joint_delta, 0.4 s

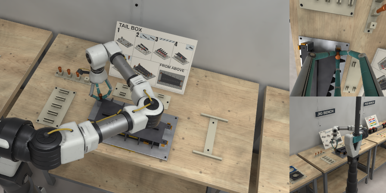R joints 75 47 -81 96 -101 90 -111, 512 -188 93, -1 -2 -100, 93 -37 0, 15, tips 0 -14 200, 12 7 199, -13 7 200. Torso joints 477. Base. Camera -379 -578 1446, 57 11 -81, 27 -96 6

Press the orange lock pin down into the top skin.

R502500501501501502500509t500495500i504503500m497502500 B500500500
